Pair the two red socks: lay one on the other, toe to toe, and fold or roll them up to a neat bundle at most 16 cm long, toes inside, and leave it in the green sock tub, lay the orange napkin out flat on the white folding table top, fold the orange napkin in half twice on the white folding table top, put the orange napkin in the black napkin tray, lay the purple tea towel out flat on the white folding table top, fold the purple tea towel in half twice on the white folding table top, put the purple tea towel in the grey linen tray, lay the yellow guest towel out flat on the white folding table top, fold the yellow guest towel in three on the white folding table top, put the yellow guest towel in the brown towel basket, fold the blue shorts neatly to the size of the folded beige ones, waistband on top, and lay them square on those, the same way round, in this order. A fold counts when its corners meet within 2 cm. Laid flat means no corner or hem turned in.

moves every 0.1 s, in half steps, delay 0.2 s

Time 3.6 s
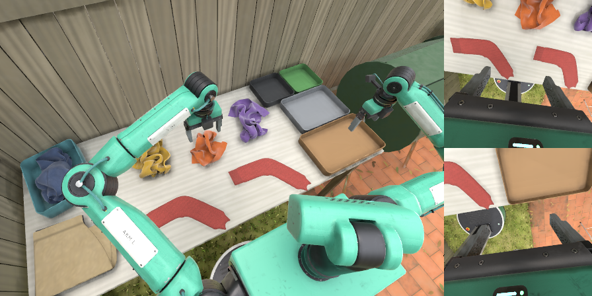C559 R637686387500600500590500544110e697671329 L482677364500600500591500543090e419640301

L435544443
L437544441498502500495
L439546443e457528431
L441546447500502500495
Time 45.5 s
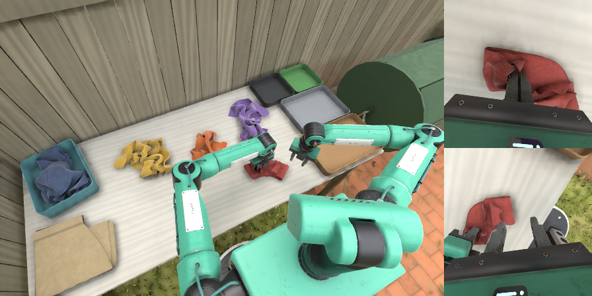C559 R586739374500600500586500448044e677674360 L546767381500600500591500541003e469694332

hold
hold
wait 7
L500500498500500500515
L500500498500500500506
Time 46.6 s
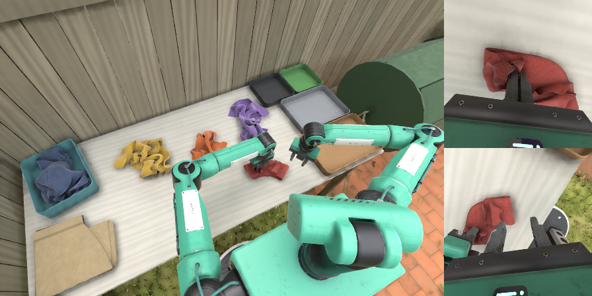C559 R586739374500600500586500448044e677675360 L546767382500600500591500541003e469694332

L500500498500500500503
hold
L498500498
hold
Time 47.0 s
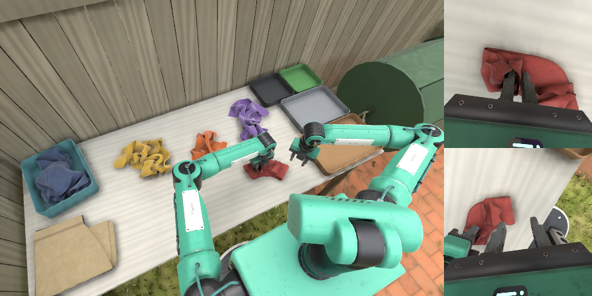C559 R586739374500600500586500448044e677675360 L546767382500600500591500541016e469694332

L498498498500500500509
L500498498
hold
L500488498
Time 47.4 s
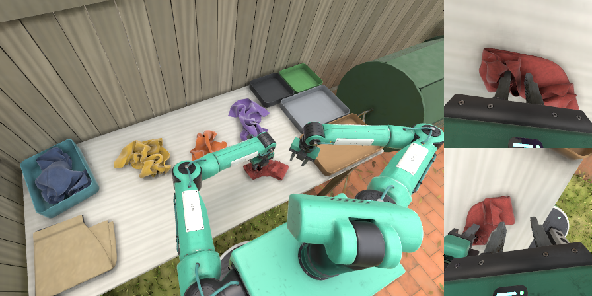C559 R586739374500600500586500448044e677675360 L546767382500600500591500541025e469694332

L500476500
L498468500
L498466496
L488450490
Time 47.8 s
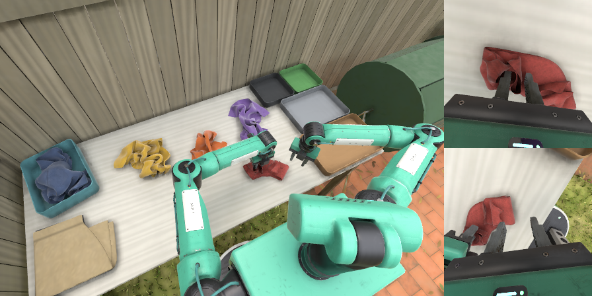C559 R586739374500600500586500448044e677674360 L546764382500600500591500541025e469693332

L474430481
L469420475
L467420473500500500504
L465434469
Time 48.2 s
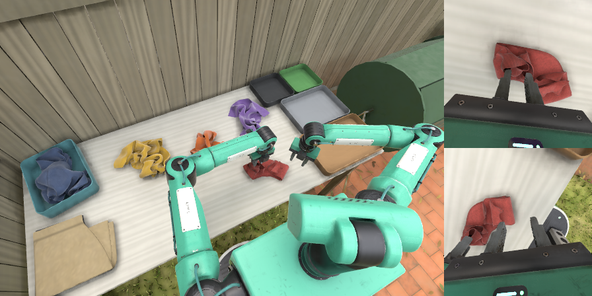C559 R586739375500600500586500448044e677674360 L542752380500600500591500541025e465687332

L461448461500500500503
L457456455
L455458453498500500504
L455456455
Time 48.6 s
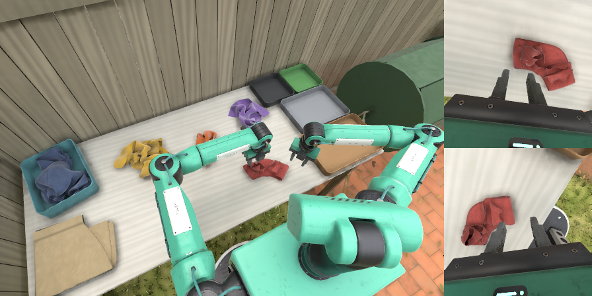C559 R586739375500600500586500448044e677674360 L535739373500600501591500541032e454679330

L457458455500500500504
L457458453
L459458453
L471470467
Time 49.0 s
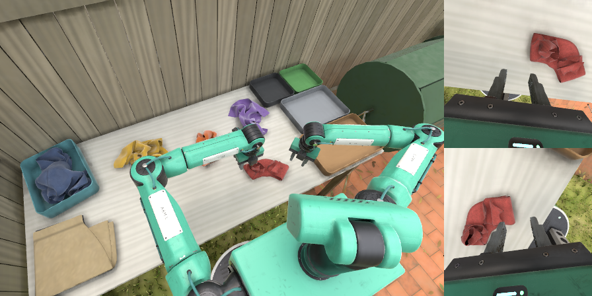C559 R586739374500600500586500448044e677674360 L525731364500600501591500541040e442675325

hold
L498498496
hold
L498498496
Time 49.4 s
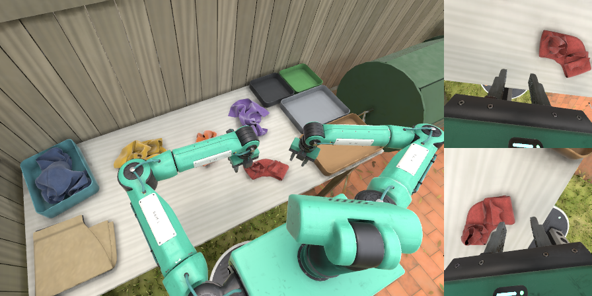C559 R586739374500600500586500448044e677674360 L520726359500600501591500541040e435671321

R494510498502500502500 L474488489
R490524498504500506503 L444478481500498500500
R488532498504500506500e498502502 L426470476
R488534500504500506497 L421470474e443492451
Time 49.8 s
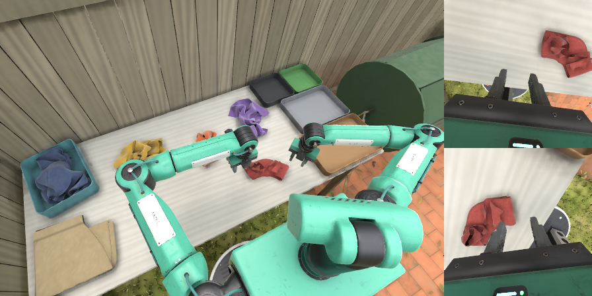C559 R585741375499600501586501448044e677675360 L517724357500600500591500541040e434671319

R488534502506500508500 L420470476500498500500
R488534500506500508500 L424474478
R490530502506500508500 L424472478
R490530502504500508500 L424470478
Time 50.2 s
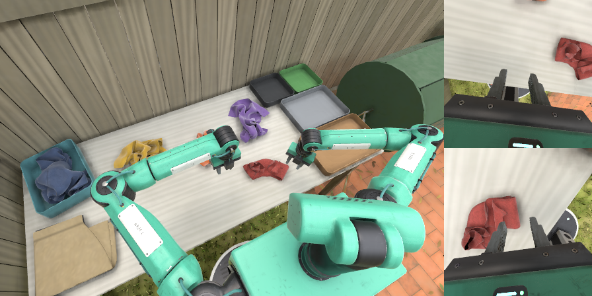C559 R583749375494600504585508448042e677675360 L500718353500600501591499542040e421669309

R490532502504500508500 L422468478500498500500
R488532500506500508500 L424470478
R488532502506500508503 L424470476498498502500
R490532500506500508500 L426472476498498502500
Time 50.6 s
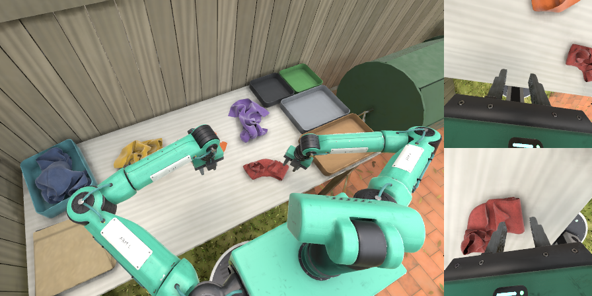C559 R581756376488599507585514449042e677678360 L484712349501600501590499543040e410666296

R492540500504500504495 L450480483500498500500
R496546498 L478492492
R498536498 L496498498
R500518498
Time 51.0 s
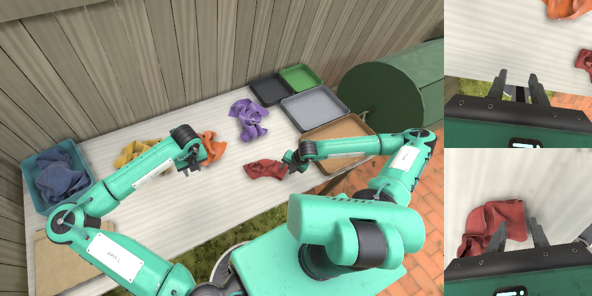C559 R579764376484598510584519449040e676681360 L472707345501600500590499544040e403664284

R502508498
R500506498
R500506498
R498508500
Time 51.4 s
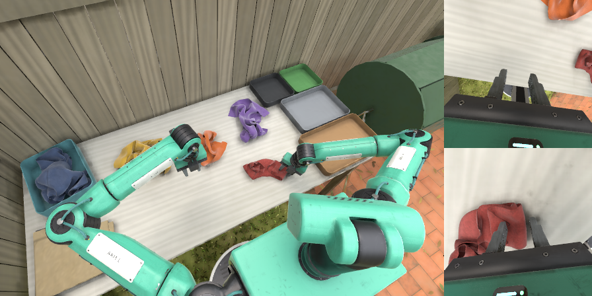C559 R579769376484598510584519449040e675683361 L472708345500600500590500544040e403664284

hold
hold
hold
hold
hold
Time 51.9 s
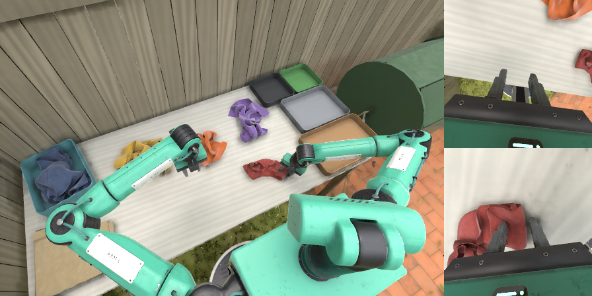C559 R579769376484598510584519449040e674683361 L472708345500600500590500544040e403664284

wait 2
R498506500502500504495
R496506502504500506490
R494506502504500506500
R494506502504500506493
R492506504506500510500
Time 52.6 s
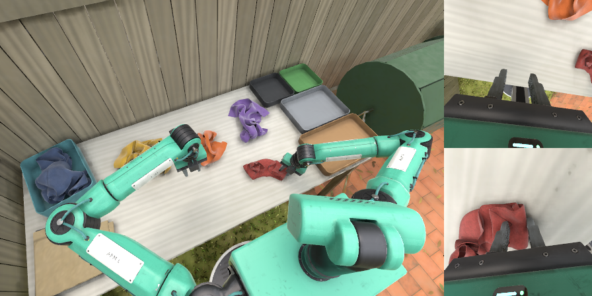C559 R578770377482598511584521449031e675683361 L472708345500600500590500544040e403664284

R494504502506500510495
R492506504506500512500
R494506504508502512495
R492506504510502514500
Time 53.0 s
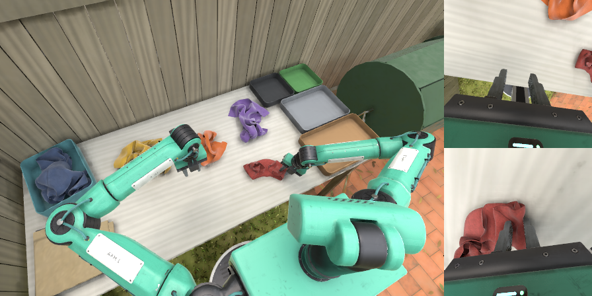C559 R577769377476596515582528451021e676683359 L472708345500600500590500544040e403664284

R494506502510500516494
R492506502506500512500
R492506502504500506500
R492506502502500504495
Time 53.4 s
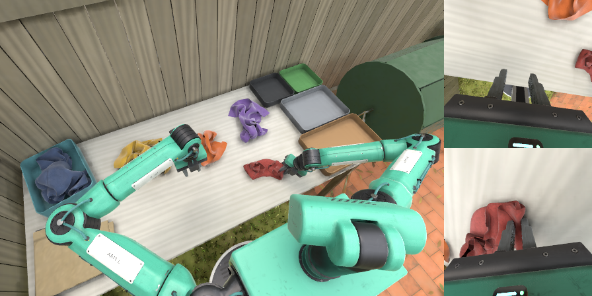C559 R576769378467592521579539452013e679682356 L472708345500600500590500544040e403664284

hold
hold
hold
R500506498500500500495
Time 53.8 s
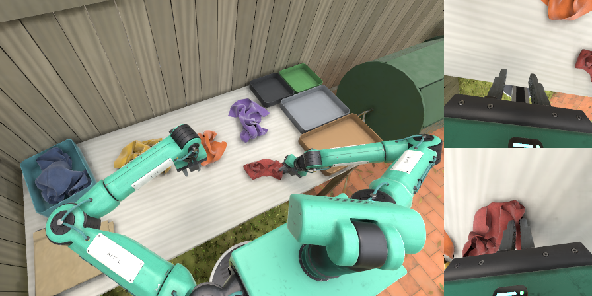C559 R576769378464591522578542453009e680682355 L472708345500600500590500544040e403664284

R500506498500500500495
R500506498
hold
hold
